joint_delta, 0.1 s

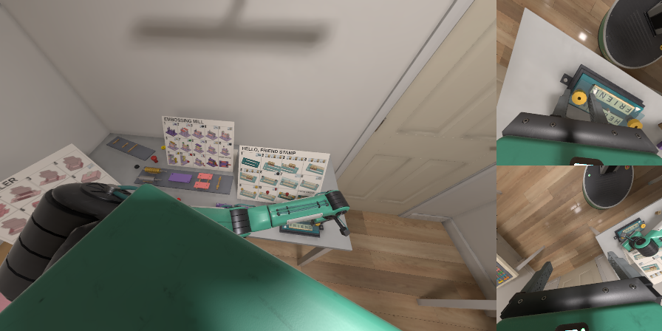R joints 48 77 -24 127 -83 114 -134, 406 -412 494, 0 0 -100, 0 100 0, 110. L joints 28 -9 -51 68 16 -93 92, 509 -117 57, 0 0 -100, -66 75 0, 35. Torso joints 842. Base. Head 29 52. Camera 121 33 826, 54 30 -78, 48 -88 0

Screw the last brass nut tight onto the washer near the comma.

L500500500501500498500465 B500500500
